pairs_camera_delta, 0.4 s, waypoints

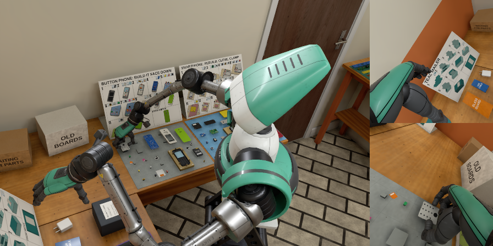R -300 120 1761, -5 82 57, -87 24 -42, 20, tips 17 22 107, 17 70 108, 6 44 67, -10 41 60, -21 40 54. L -326 201 960, -10 76 64, 99 13 0, 96, tips 15 12 123, 21 -106 124, 4 -106 125, -13 -107 122, -28 -104 102. Base. Camera 2098, 11 -76 -64

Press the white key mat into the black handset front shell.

R: position x=+4 y=-4 z=-5 grip=-15 thumb thumb_x=+0 thumb_y=+3 thumb_z=-1 index index_x=+0 index_y=-4 index_z=-1 middle middle_x=+0 middle_y=+0 middle_z=+0 ring ring_x=+0 ring_y=+0 ring_z=+0 little little_x=+0 little_y=+0 little_z=+0 | L: position x=+0 y=+0 z=+0 | base forward=+0 left=+0 turn_left=+0.0
